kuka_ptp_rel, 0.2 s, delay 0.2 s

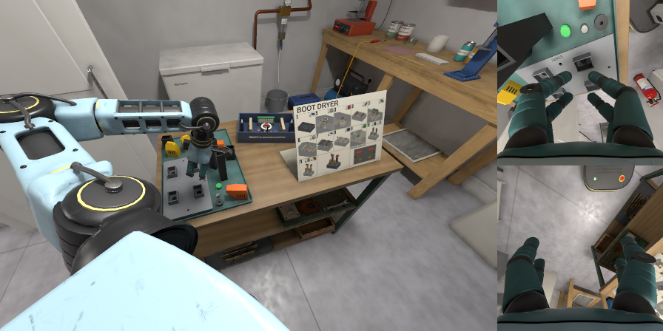R joints -11 131 25 120 -50 78 129, 382 -260 313, 0 0 -100, 0 100 0, 112, tips 19 -66 131, 19 66 131, -19 66 131, -19 -66 131. L joints 63 102 -73 130 -98 93 -113, 288 438 146, -16 21 -97, -79 -62 0, 22, tips 19 19 131, 19 -19 131, -19 -19 131, -19 20 131. Torso joints 708. Base. Head 42 48. Camera 110 54 606, 50 45 -74, 67 -74 0

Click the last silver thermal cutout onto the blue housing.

L: PTP_REL {A1 -1.89, A2 -3.50, A3 -0.56, A4 1.16, A5 -5.19, A6 1.20, A7 -2.44}
L: GRIP(22.3)
